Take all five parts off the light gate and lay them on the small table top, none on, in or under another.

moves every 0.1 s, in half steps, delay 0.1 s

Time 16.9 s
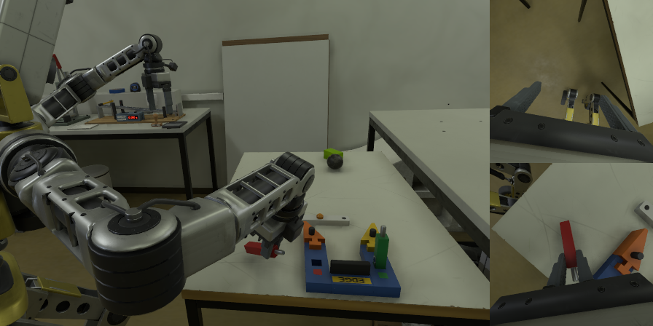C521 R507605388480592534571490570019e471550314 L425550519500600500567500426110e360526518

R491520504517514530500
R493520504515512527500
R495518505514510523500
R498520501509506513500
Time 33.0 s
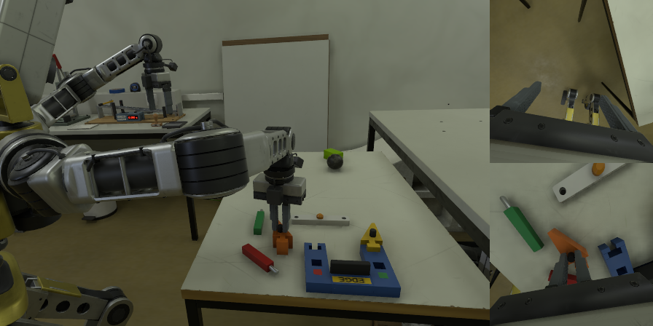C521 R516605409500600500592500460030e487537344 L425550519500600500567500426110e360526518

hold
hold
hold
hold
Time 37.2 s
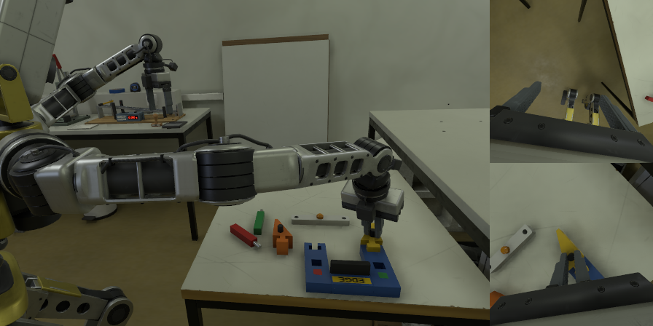C521 R567605399521594527578500437013e491544353 L425550519500600500567500426110e360526518

R500460500
R500452500
R500456500
R500470500
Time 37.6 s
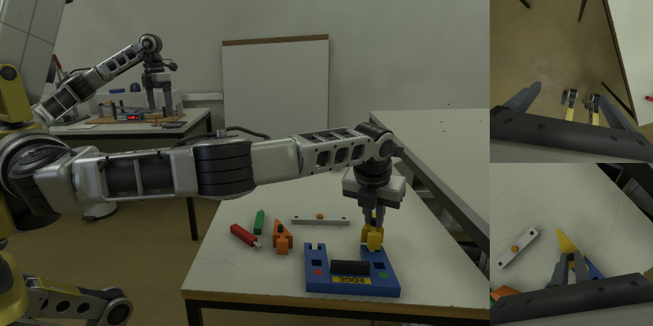C521 R567595399521594527578500437013e490541352 L425550519500600500567500426110e360526518

R500486500
hold
hold
hold
R495498517
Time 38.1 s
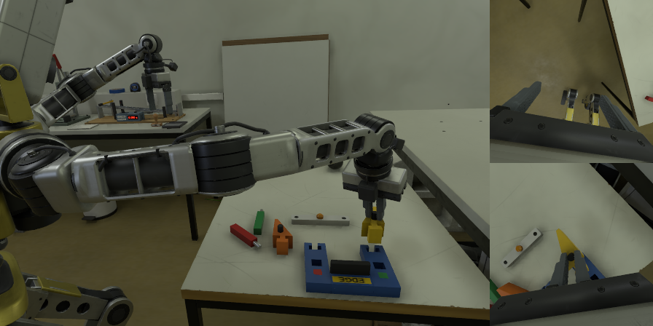C521 R567593399521594527578500437013e490540352 L425550519500600500567500426110e360526518

R490496537
R484492566e502488530
R478490587e504484545
R472492602e503486555
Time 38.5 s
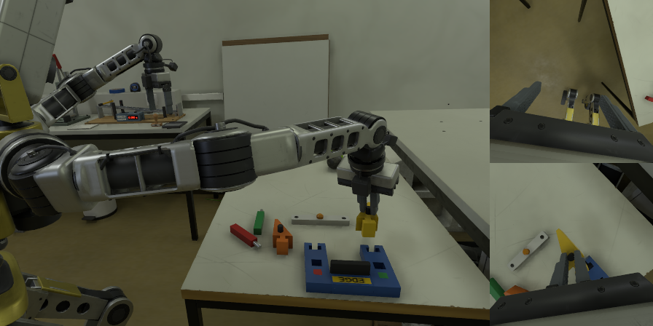C521 R565593407521594527578500437013e491539356 L425550519500600500567500426110e360526518

R471494606
R472500607
R472506607
R473520605
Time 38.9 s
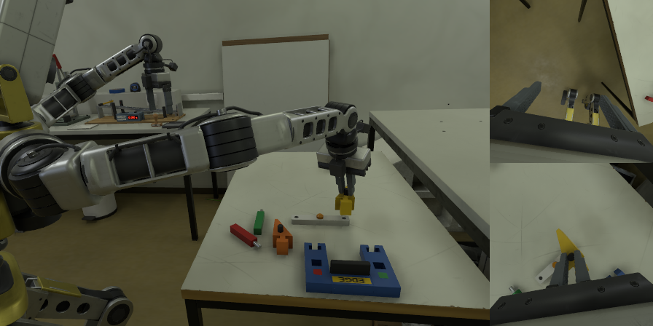C521 R559592429521594527578500437013e491537369 L425550519500600500567500426110e360526518

R475530597
R481544567
R489550539
R498544516
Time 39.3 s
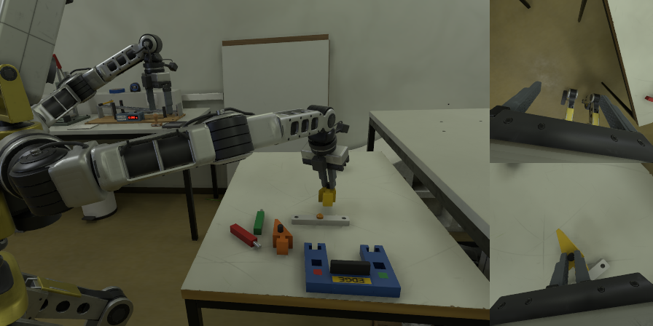C521 R554598449521594526578500437013e490541385 L425550519500600500567500426110e360526518

R498530506
R500514500
hold
hold
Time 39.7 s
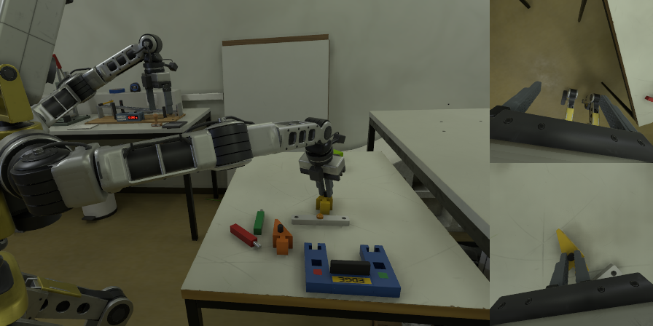C521 R553605451521594527578500437013e489544387 L425550519500600500567500426110e360526518

hold
R500502500500500500537
hold
hold
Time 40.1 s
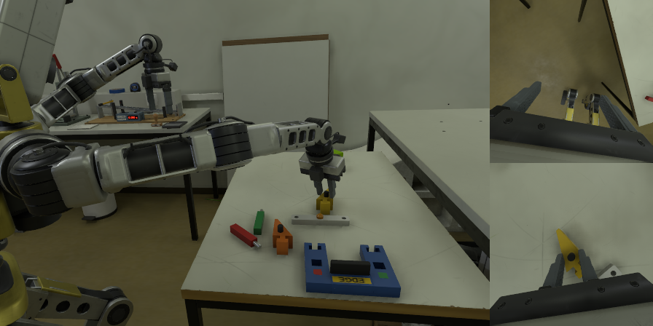C521 R553605451521594527578500437043e489544387 L425550519500600500567500426110e360526518

hold
R500492500
R500480500
R499456498
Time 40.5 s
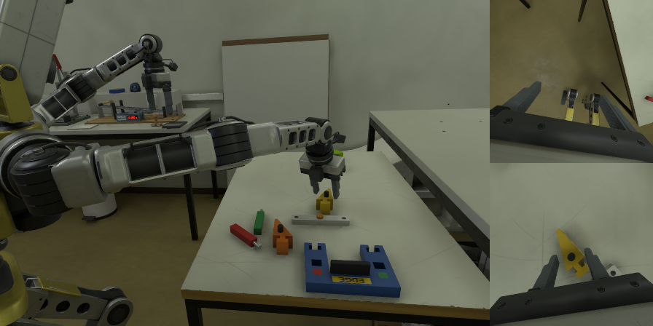C521 R553604451521594527578500437050e489544387 L425550519500600500567500426110e360526518

R497430497
R490416491
R482414483
R481430480
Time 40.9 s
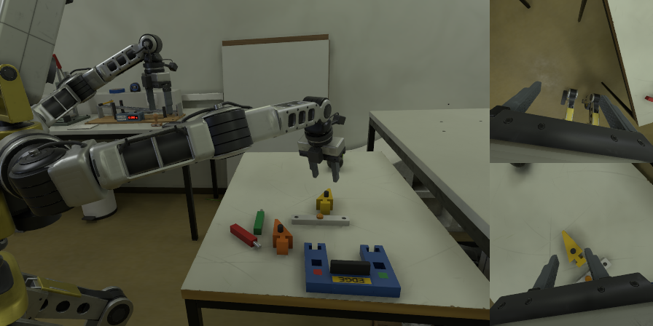C521 R552589449522594527578500437050e489538384 L425550519500600500567500426110e360526518

R483452485
R488476490
R495490495
hold
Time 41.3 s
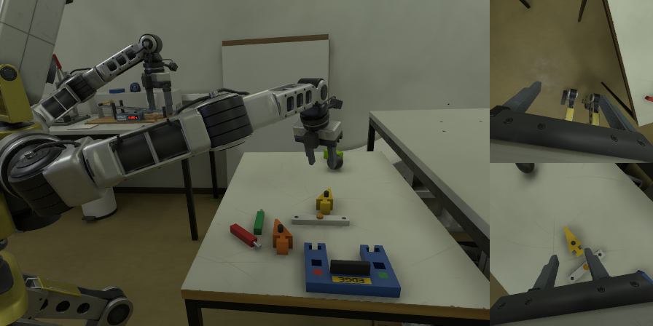C521 R549580447522594527578500437050e489531378 L425550519500600500567500426110e360526518

hold
hold
hold
hold
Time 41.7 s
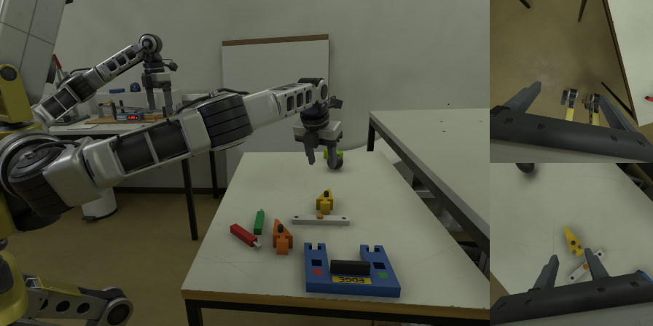C521 R549580447521594527578500437050e489531378 L425550519500600500567500426110e360526518

hold
hold
hold
hold
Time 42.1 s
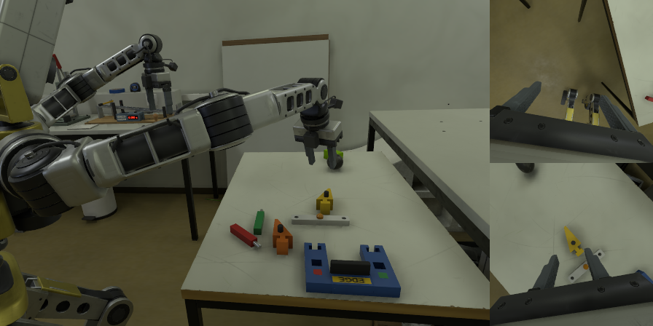C521 R549580447521594527578500437050e489531378 L425550519500600500567500426110e360526518

done
